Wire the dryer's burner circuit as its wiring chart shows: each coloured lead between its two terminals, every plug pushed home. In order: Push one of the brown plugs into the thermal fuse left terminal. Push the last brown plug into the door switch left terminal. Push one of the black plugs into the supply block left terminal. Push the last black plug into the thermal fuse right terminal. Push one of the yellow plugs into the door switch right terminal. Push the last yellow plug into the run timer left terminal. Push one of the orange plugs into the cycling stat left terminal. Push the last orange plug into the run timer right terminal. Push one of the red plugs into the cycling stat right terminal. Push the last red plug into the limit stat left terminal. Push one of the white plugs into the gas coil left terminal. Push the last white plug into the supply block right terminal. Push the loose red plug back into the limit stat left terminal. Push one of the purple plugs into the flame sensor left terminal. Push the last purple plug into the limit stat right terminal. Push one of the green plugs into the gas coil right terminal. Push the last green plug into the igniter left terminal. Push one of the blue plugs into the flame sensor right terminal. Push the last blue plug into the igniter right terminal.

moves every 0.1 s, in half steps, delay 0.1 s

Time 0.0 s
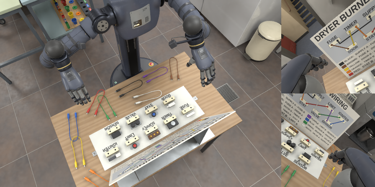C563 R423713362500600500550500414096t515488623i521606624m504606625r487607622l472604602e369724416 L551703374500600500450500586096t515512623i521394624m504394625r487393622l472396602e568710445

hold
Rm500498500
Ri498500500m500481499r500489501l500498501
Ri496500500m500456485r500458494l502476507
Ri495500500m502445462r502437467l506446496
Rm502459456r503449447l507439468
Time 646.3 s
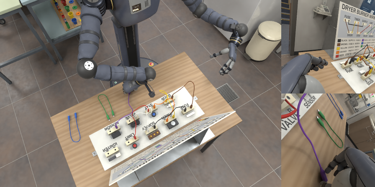C563 R471779396490595529406500465009t515530624i515564625m506544574r490540566l478539560e430698383 L593749420424559473473509596096t515512623i521394624m504394625r487393622l472396602e582744519

hold
hold
R499502498
R496504497
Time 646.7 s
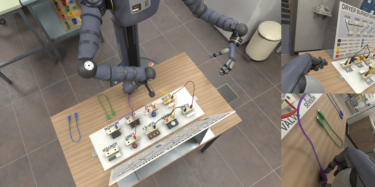C563 R471779395490595529406500465009t515530624i515564625m506544574r490540566l478539560e430698383 L593749420424559473473509596096t515512623i521394624m504394625r487393622l472396602e582744519

R494506496
R494506496
R488504497
R479502497503500501500
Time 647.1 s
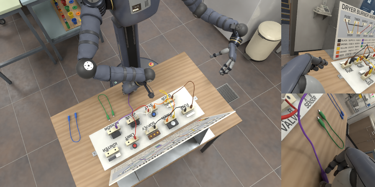C563 R469780395490595529406500465009t515530624i515564625m506544574r490540566l478539560e429699383 L594749420424559473473509596096t515512623i521394624m504394625r487393622l472396602e582744519

R473502495504500500500
R471502496505500502500
R470500497505500502500
R469500495505500502500
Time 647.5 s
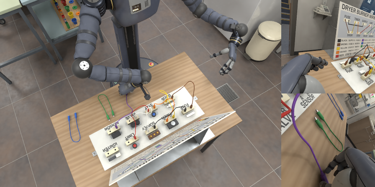C563 R463780394489594532406501465009t515530624i515564625m506544574r490540566l478539560e423698383 L593749420424559473473509596096t515512623i521394624m504394625r487393622l472396602e582744519

R466500494505498502500
R466500494506498504500
R465502492506498504500
R470502492506498504500
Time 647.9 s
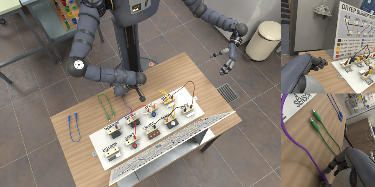C563 R455780392486592537407500464009t515530624i515563625m506544574r490540566l478539560e418697384 L593749420424559473473509596096t515512623i521394624m504394625r487393622l472396602e582744519

R480502496
Rt500503500i500498500
Rt500504499i500497499m500500497r500500498l501501498
Rr500500497
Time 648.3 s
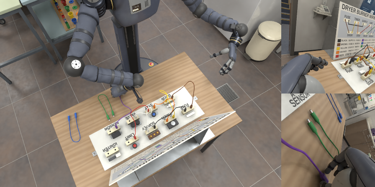C563 R454781392486592537407500464005t515532624i516561625m506544573r490540565l479539559e416697384 L593749420424559473473509596096t515512623i521394624m504394625r487393622l472396602e582744519

Rt500503499i500497499m500500497l501500497
Rm500500497r500500497l500500498
Ri500499500m500500497l500500498
Rr500501498
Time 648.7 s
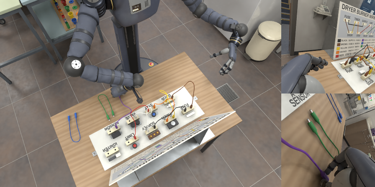C563 R454781392486592537407500464003t515534623i516560624m506544569r490540562l479539556e416697384 L593749420424559473473509596096t515512623i521394624m504394625r487393622l472396602e582744519

R501500497l500501499
R502498495t500499500i500501500
R503498492t500499501
Rt500498501i500502501m500500501r500500501l500500501
R501500497t500496501i499504501m500500505r500499505l500499504
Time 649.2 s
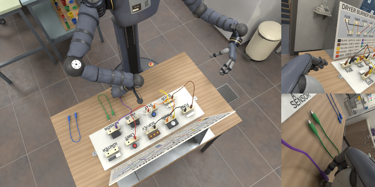C563 R454780391486592537407500464004t515533624i516560624m506544569r490541561l479540555e416697384 L593749420424559473473509596096t515512623i521394624m504394625r487393622l472396602e582744519

hold
Rt500498500m500499503r500499503l500499503
Rm500500502r500500501
hold
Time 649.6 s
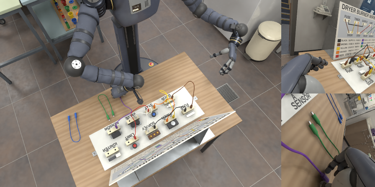C563 R454780391486592537407500464009t515530624i515564625m507543573r490540566l479539559e416697384 L593749420424559473473509596096t515512623i521394624m504394625r487393622l472396602e582744519

hold
hold
hold
Rt500504500i500496500
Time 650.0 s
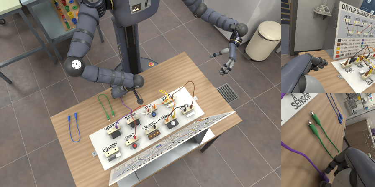C563 R454780391486592537407500464009t515530624i515564625m507543574r490540566l479539559e416697384 L593749420424559473473509596096t515512623i521394624m504394625r487393622l472396602e582744519

hold
Rt500504500i501496500
Rt500504500i501495500
Ri501495500
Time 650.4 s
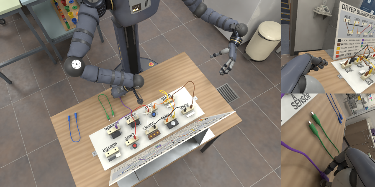C563 R454780391486592537407500464003t515534624i516560625m507544574r490540566l479539559e416697384 L593749420424559473473509596096t515512623i521394624m504394625r487393622l472396602e582744519

Rt500504500i500495500
Rt500502499i500497499
Rt501506498i501493497m500500498r500500498l500500498
Rt501507498i502492497m500500497r500500497l501500497
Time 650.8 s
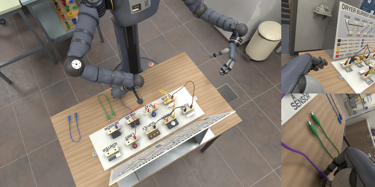C563 R454780391486592537407500464001t515535624i516558626m507544574r490540565l479539559e416697384 L593749420424559473473509596096t515512623i521394624m504394625r487393622l472396602e582744519

Ri501493498m500500497
Rt500505499i500496499m500500497r500500497l501501497
Ri500496499m500500497r500500497
Rm500500497r500501498
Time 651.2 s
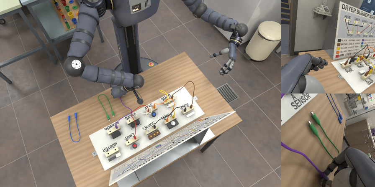C563 R454780391486592537407500464000t515536624i516558626m507544571r490540562l479539556e416697384 L593749420424559473473509596096t515512623i521394624m504394625r487393622l472396602e582744519

R500498500l500501499
R499492498
R493488495502496499500
R480486485502484499500
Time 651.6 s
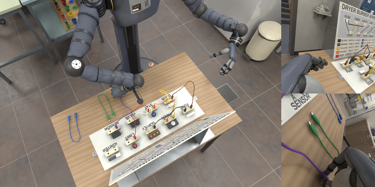C563 R454779391486592538407500463000t515536624i516558626m507544568r490541561l479541554e415696384 L593749420424559473473509596096t515512623i521394624m504394625r487393622l472396602e582744519

R465486479503472501500e479476501
R460488477501466502500
R461490474501464502500
R464496475501464502500i501495498
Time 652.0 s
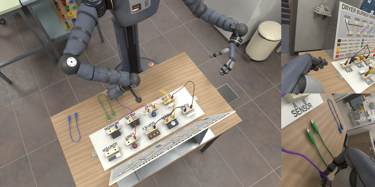C563 R447777386478591535416501445000t515536624i516558626m507544568r490541561l479541554e410691385 L593749420424559473473509596096t515512623i521394624m504394625r487393622l472396602e582744519

R469498477500464500500t501506498i501494498m500500499r500501499
R472500478500464500500t501508498i501493498m500500498
R470498479500466500500i501492498m500500497r499501498l500500499
R467498478500466500500r499501498l500500498
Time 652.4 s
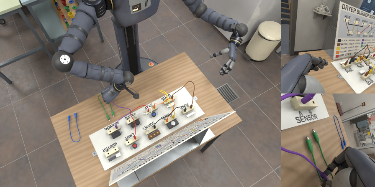C563 R440776381469591528434501425000t515536624i516558626m507544567r490542560l479541554e403688387 L593749420424559473473509596096t515512623i521394624m504394625r487393622l472396602e582744519

R466498476500464500500t501507498i501493498m500501498r500501498
R470500474498464501500t501508497i501492497e465482515
R475500470497466499500t501509497r500500499l500501499
R478502468499466498500m500500499e459494522
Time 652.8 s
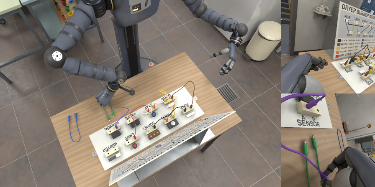C563 R432776374462591518458500409000t515536624i516557625m507545565r490543558l479541552e395685391 L593749420424559473473509596096t515512623i521394624m504394625r487393622l472396602e582744519

R478502468500464500500e452506530
R476500469500464500500
R476498467500464500500e452500534
R477498466497464499500
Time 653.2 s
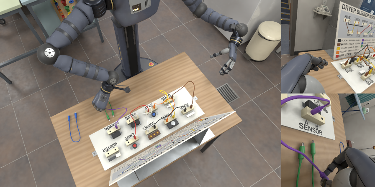C563 R428776367459591509480501402000t515536624i516558625m507545564r490542557l478542552e385685397 L593749420424559473473509596096t515512623i521394624m504394625r487393622l472396602e582744519

R479500466497466499500
R481498465497466499500
R484500466497466499500
R490500465496466497500
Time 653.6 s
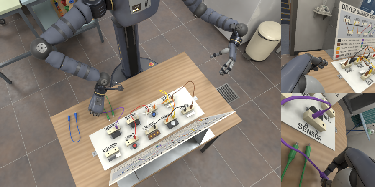C563 R424776359458591497506500400000t515536624i516558625m507545564r490542557l478542552e378684403 L593749420424559473473509596096t515512623i521394624m504394625r487393622l472396602e582744519

R494500461495466498500
R494502461492464497500
R493502463492464497500
R492504464494466496500
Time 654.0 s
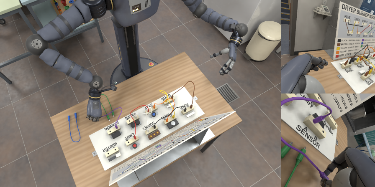C563 R422776350462591481535495406000t515536624i516558625m507545564r490542557l478542552e373684408 L594749419424559473473509596096t515512623i521394624m504394625r487393622l472396602e582744519

R494504465494466496500
R496504464494466496500
R498504463491466495500
R500504462490466494500
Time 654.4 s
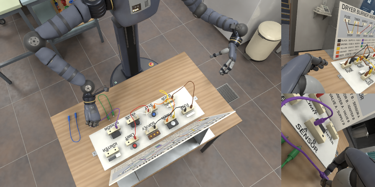C563 R422777342470590470554491417000t515536624i516557625m507545564r490542557l478542552e371683411 L593749420424559473473509596096t515512623i521394624m504394625r487393622l472396602e582744519

R501502466493468495500
R502502472496476495500
R501504479496482495500
R500504487498488496500t501507498i501494499r500500499
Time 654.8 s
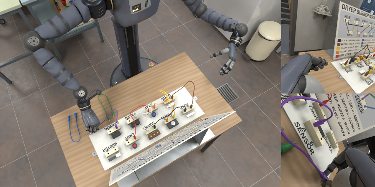C563 R422778335480590461570485430000t515536624i516557625m507545564r490542557l478542552e371684411 L593749420424559473473509596096t515512623i521394624m504394625r487393622l472396602e582744519

R500502491498492496500t501505498i501496499m500500501r499500500
R500500496t501505499m500499502r500500501l500499502
Rm500499503r500499502
Rt500505499r500499502l501499502
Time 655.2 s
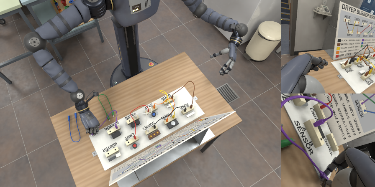C563 R422779334484590459573483434000t515536624i516558626m507544565r490542558l478541553e371684410 L593749420424559473473509596096t515512623i521394624m504394625r487393622l472396602e582744519

hold
R500500500
R500502500
R501504497
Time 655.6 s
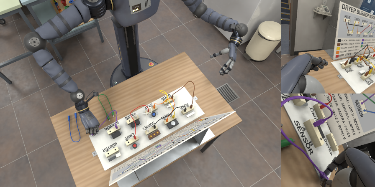C563 R422779334484590459573483434000t515536624i516558626m507544567r490541559l479540554e371684410 L593749420424559473473509596096t515512623i521394624m504394625r487393622l472396602e582744519

R501504497
R502504499
hold
hold
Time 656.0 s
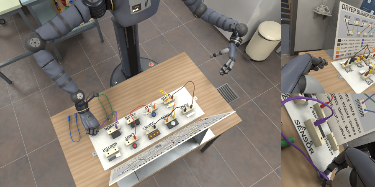C563 R422780333484590459573483434000t515536624i516558626m507544567r490541559l479540554e372685410 L593749420424559473473509596096t515512623i521394624m504394625r487393622l472396602e582744519

Rt501504499i500496499m500500501r500500501l500500501
Rt500502500i500498500
Rt500499500i500501500m500500499r500500499l500500499
Rt500498500i500502500m500500499r500500499l500500499
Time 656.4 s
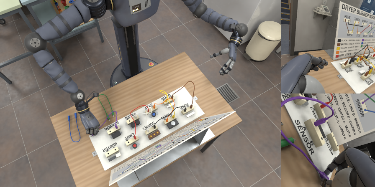C563 R422779333484590459573483434001t515536625i516559626m507544568r490541560l478540555e372685410 L593749420424559473473509596096t515512623i521394624m504394625r487393622l472396602e582744519

Rt500497500i500503500
Rt500497500i500503500
Rm500500501r500500501l501500501
Ri500501500m500500502r500500502
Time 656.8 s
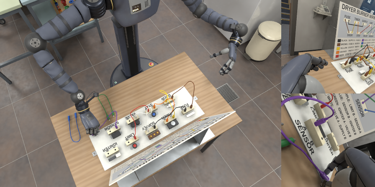C563 R422780333484590459573483434005t515533625i516562626m507544567r490541559l478540554e372685410 L593749420424559473473509596096t515512623i521394624m504394625r487393622l472396602e582744519

Rl500500502
Rm500500502r500500502l500499502
Ri499499500m499500502r500499503l500499503
Rm499500502r500499503l501499503
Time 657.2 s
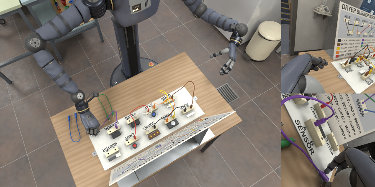C563 R422780333484590459573483434006t515532625i515562626m506544570r490541563l478539557e372685410 L593749420424559473473509596096t515512623i521394624m504394625r487393622l472396602e582744519

Rm500500502r500499503
Rm500500502
R503500501494500505500m500500502l500500501
R504500503487502511500m500500502r500500501
R507502505482504513500m500500502
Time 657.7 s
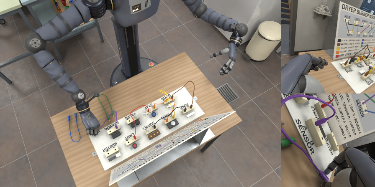C563 R423780333480587455573483434005t515532625i515562626m506544573r490540565l479539559e372685409 L593749420424559473473509596096t515512623i521394624m504394625r487393622l472396602e582744519

R506502504480506514500
R506504504481504516500
R506504504483504515500
R504504505482504513500
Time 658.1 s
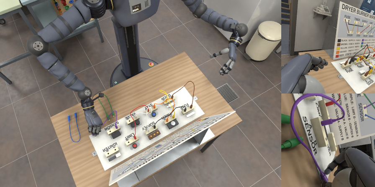C563 R424780334470577444573481434005t515532625i515561626m506544574r490540566l479539559e375687407 L593749420424559473473509596096t515512623i521394624m504394625r487393622l472396602e582744519

R504504503482504513500
R504506503487504511500
R503506501
Rt501500500
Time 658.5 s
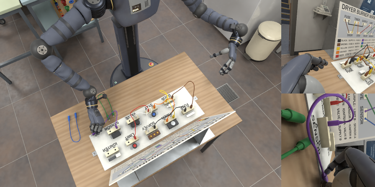C563 R424780334463569438573480434005t513532624i515561626m506544574r490540566l479539559e377690404 L593749420424559473473509596096t515512623i521394624m504394625r487393622l472396602e582744519

R498504501t502500500
Ri500500499
Rt503500500
hold
R500502500t504499500
hold
R504502503
Rt505499501
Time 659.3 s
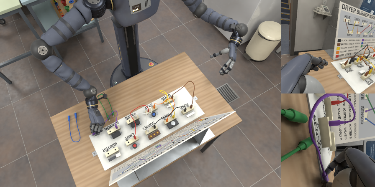C563 R424780334463569438573480434005t513533624i515561625m506544574r490540566l479539559e377690404 L593749420424559473473509596096t515512623i521394624m504394625r487393622l472396602e582744519

R504502503
hold
Rt505498501
hold
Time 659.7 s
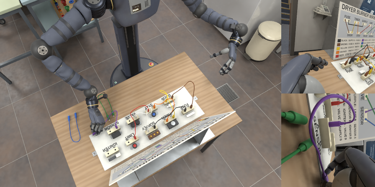C563 R424780334463569438573480434005t514532624i515561625m506544574r490540566l479539559e377690404 L593749420424559473473509596096t515512623i521394624m504394625r487393622l472396602e582744519

Rt504502500i500499500
Rt502505500i500497500
Rt501506500
Rt501506500i500496501
Rt502503499i500498499
